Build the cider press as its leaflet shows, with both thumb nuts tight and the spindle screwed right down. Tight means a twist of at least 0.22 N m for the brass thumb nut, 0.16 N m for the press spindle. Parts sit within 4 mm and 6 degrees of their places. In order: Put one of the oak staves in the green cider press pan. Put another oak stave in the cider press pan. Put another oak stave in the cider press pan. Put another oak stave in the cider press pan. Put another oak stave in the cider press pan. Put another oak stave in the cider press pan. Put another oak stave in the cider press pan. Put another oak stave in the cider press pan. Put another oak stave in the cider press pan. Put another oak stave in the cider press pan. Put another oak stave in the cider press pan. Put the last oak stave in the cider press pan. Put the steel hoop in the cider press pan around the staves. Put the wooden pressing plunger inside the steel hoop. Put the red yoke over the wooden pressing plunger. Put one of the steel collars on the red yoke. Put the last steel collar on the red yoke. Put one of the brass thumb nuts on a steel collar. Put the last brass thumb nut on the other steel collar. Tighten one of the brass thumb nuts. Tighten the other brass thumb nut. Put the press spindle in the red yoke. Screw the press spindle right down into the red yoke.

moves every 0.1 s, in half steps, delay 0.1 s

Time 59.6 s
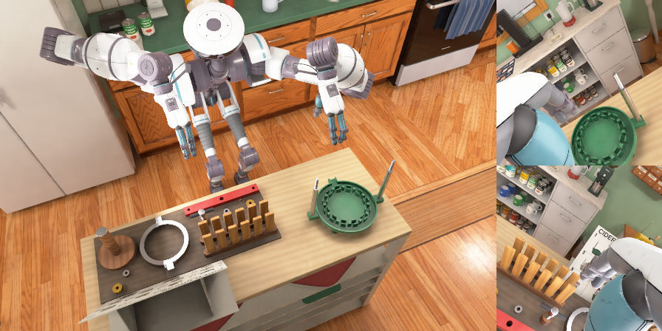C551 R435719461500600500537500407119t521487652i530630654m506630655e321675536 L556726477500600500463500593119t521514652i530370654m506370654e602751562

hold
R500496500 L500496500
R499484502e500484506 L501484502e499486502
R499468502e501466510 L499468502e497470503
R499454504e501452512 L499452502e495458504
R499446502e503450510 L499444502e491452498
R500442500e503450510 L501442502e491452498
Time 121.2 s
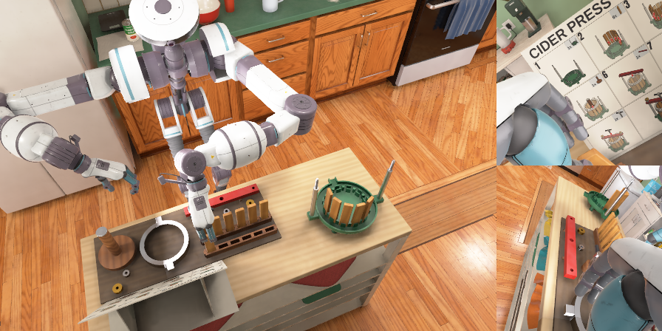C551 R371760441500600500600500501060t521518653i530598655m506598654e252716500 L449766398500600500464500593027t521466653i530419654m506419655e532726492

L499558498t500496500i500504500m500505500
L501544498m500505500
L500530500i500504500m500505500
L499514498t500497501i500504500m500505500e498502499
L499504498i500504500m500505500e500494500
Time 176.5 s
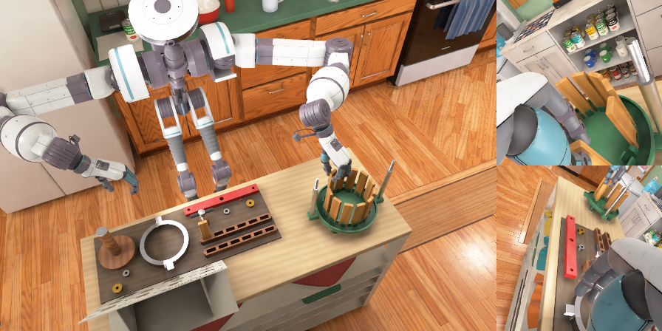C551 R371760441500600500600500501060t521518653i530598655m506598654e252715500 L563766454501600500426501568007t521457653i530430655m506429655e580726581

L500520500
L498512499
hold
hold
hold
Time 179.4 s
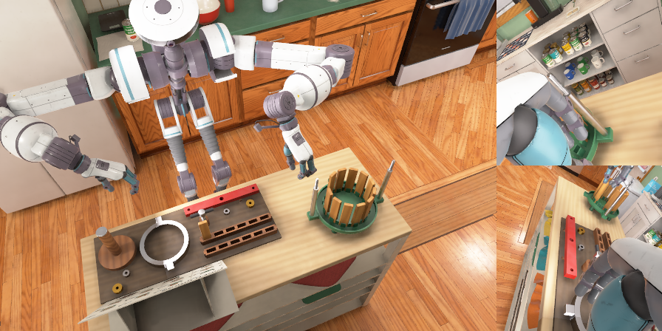C551 R371760441500600500600500501060t521518653i530598655m506598654e252716500 L527757453502600499437502577026t521465653i530419655m505419655e578725567

L369510474502514501500e471506394
L368512464501514502500e462508386
L369510457501514502500e455508382
L373512450500514500500e448506380
L379512442500514500500e443508383
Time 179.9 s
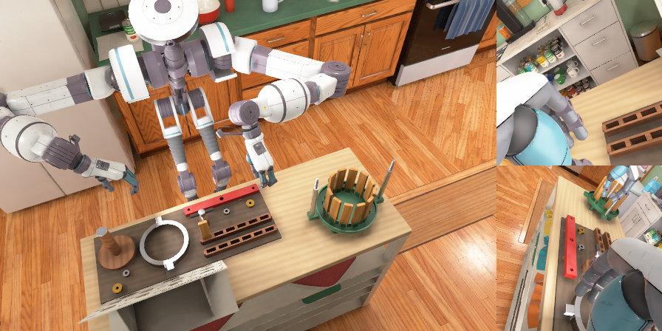C551 R371760441499600500600501501060t521518653i530598655m506598654e252716500 L494760446501600500446501584026t521465653i530419655m505419655e570726541

L382512433501512502500e433508384
L386510423501512502500e428506390
L392514415498514501500e424506397
L399514411498514501500e422506406
L400514415498512501500e423506414
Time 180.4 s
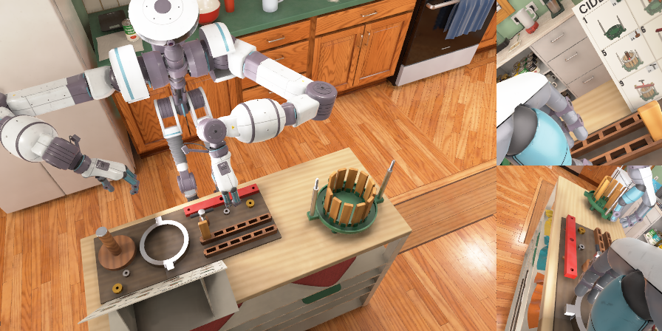C551 R371760441499600500600501501060t521518653i530598655m506598654e252716500 L465763427501600500457500590026t521466653i530419655m505419655e553728512

L404512422499512502500e424506425
L421508436498510501500e434504440
L441504449496508501500e450502458
L469504472
hold
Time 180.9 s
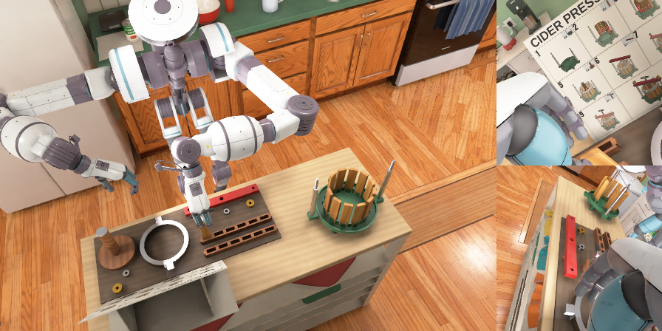C551 R370760441500600500600500501060t521518653i530598655m506598654e252716500 L444765411501600500464500593026t521466653i530419655m505419655e534728494

hold
hold
L502500499
hold
L499504498
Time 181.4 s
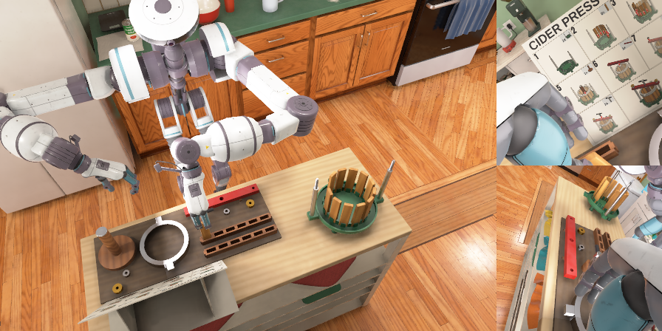C551 R371760441500600500600500501060t521518653i530598655m506598654e252716500 L444765410500600499464501593026t521466653i530419655m505419655e534729493

L502524499
L502544499t500497500i500502500m500502500
L502554499t500494500i500506500m500505500
L501544498
L500532500t500495500i500506500m500505500e501510502
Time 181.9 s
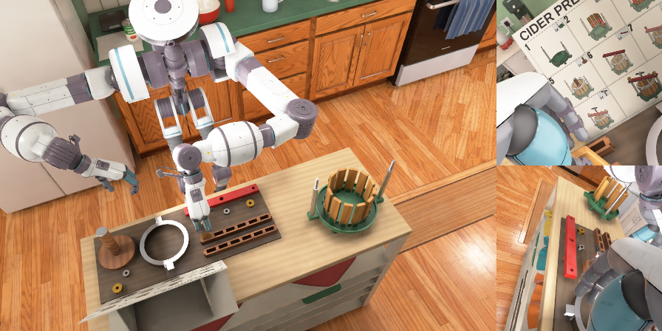C551 R371760441500600500600500501060t521518653i530598655m506598654e252716500 L444774410500600499464501593020t521462653i530422655m505422655e534733494

L500516500500500500500t500495500i500506500m500505500
Li500506500m500505500
Lt500495500i500506500m500505500
Lt500499500i500502500m500501500
Lt501493498i499504498m501501499
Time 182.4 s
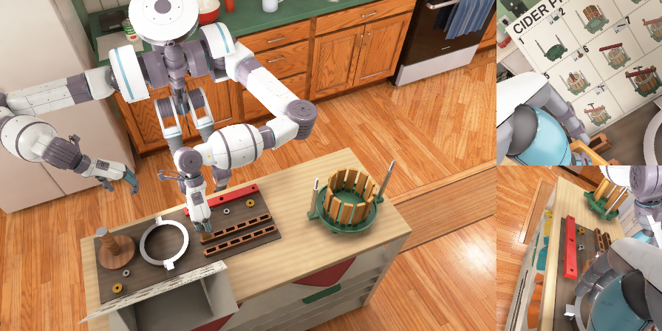C551 R371760441500600500600500501060t521518653i530598655m506598654e252716500 L444777410500600499464501593009t521458654i530429656m505428655e534734494

Lt501488496i499507497m501503498
L501482502t501484495i499510496m501505498
L499448502m500505498
L501408504500496500500m500506498
L504384505502488499500e490436486
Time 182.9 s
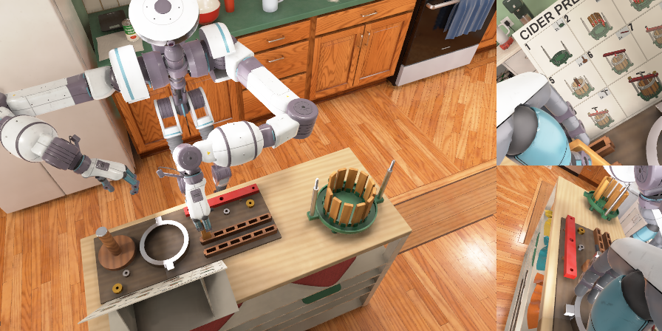C551 R371760441500600500600500501060t521518653i530598655m506598654e252716500 L444770410500600499464501593007t521456653i530429655m506428655e534733494

L517370509500480500500m500505498e493424492
L534368517500474500500e499424498
L562382532502472499500e523406522
L589408547501472498500e552376556
Re498500501 L610432555499472498500e570354588
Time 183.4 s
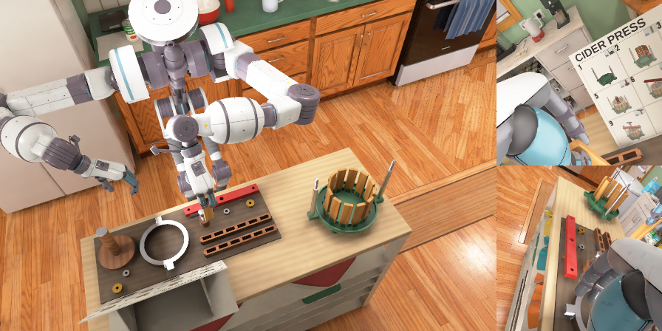C551 R370760441500600500600500501060t521518653i530598655m506598654e252716500 L453740415500600500447500585007t521456653i529429655m506429655e535715494

L618462561502474499500e571380600
L622476560502476499500e571432598
L626492561502478499500e571484594
L631498555502478499500e571508594
L633500548502478499500e565510593
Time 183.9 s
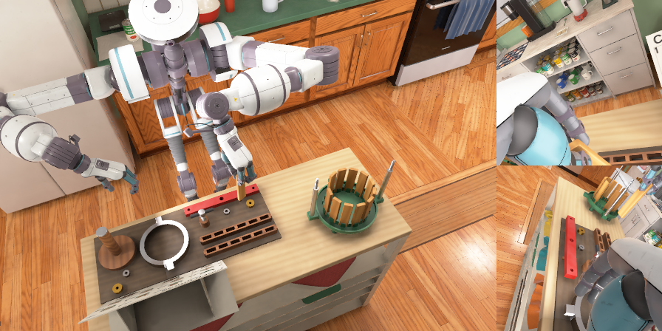C551 R370760441500600500600500501060t521518653i530598655m506598654e252716500 L483733430501600499430501572007t521456653i529429655m506429655e553692517

L633500542502478499500e555514586
L630498539501478498500e550518583
L630498532501478498500e542516579
L633500527499478498500e538514580
L638504522500478500500e532516574
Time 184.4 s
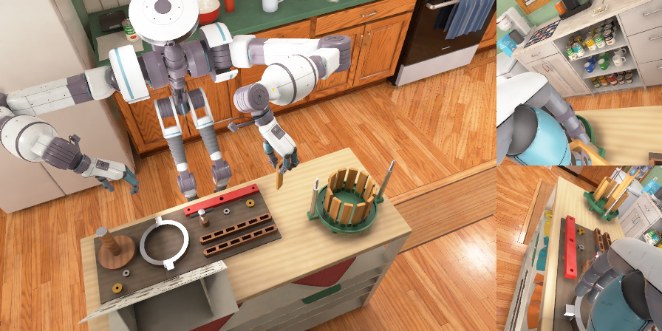C551 R371760441500600500600500501060t521518653i530598655m506598654e252716500 L517733440501600500418501557007t521456653i529429655m506429655e567696539

L640510515499476498500e527520565
L637526512501474498500e522524552
L633546511501474498500e517526545
L610574511499472498500e515532535
L576604509499472498500e512542519
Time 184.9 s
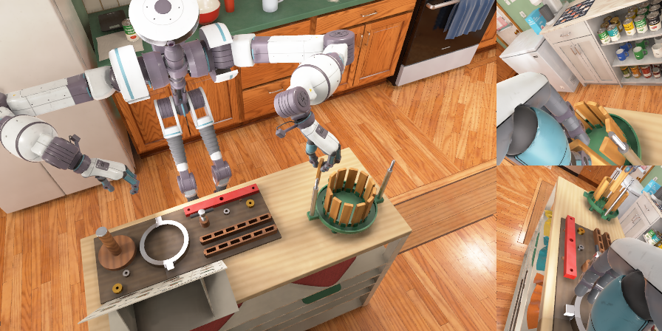C551 R371760441500600500600500501060t521518653i530598655m506598654e252716500 L551739443501600501408501538007t521456653i529429655m506429655e574701555

L541608505499478498500e507542504
Re499500498 L517594501499486498500e503534497
L504564501499492498500
L498528501
hold
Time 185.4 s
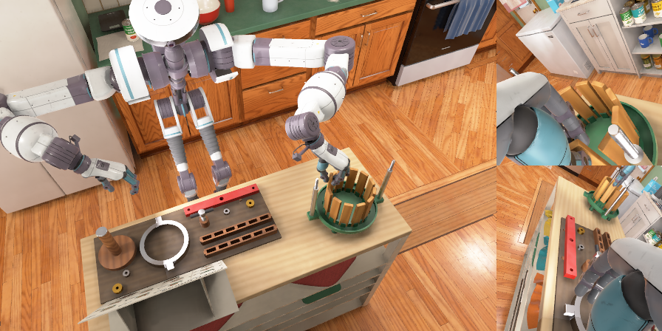C551 R371760441500600500600500501060t521518653i530598655m506598654e252717500 L559760444501600500403501524007t521456653i529429655m506429655e576710557

hold
hold
L498504501499500498500
L496508499501500496500
L496510501
